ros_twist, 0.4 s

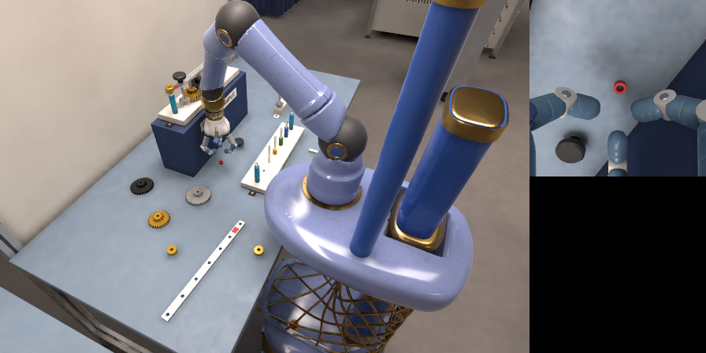R 498 -104 63, -1 0 -100, 100 5 -1, 29, tips 0 -25 133, 19 10 132, -18 10 132. Base. Camera -44 604 822, 32 -62 -71, -89 -45 0

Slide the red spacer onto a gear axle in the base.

twist: {linear: {x: -0.001, y: 0.000, z: -0.076}, angular: {x: 0.00, y: 0.00, z: 0.00}}
gripper: {position: 0.029}
thumb: {thumb_x: 0.000, thumb_y: 0.007, thumb_z: -0.001}
index: {index_x: 0.003, index_y: 0.003, index_z: 0.001}
middle: {middle_x: -0.004, middle_y: 0.002, middle_z: 0.001}
cmd_vel: {linear: {x: 0.000, y: 0.000}, angular: {z: 0.000}}
